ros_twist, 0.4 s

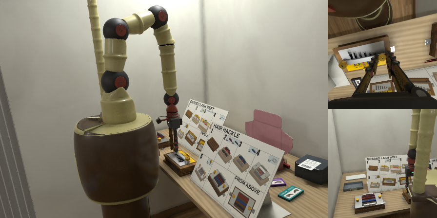R 315 119 85, 0 0 -100, -5 100 0, 25. Base. Camera 32 -1217 662, 17 95 -25, 98 -20 -9

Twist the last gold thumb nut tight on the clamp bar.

twist: {linear: {x: -0.001, y: 0.002, z: -0.002}, angular: {x: 0.00, y: 0.03, z: -1.93}}
gripper: {position: 0.000}
cmd_vel: {linear: {x: 0.000, y: 0.000}, angular: {z: 0.000}}
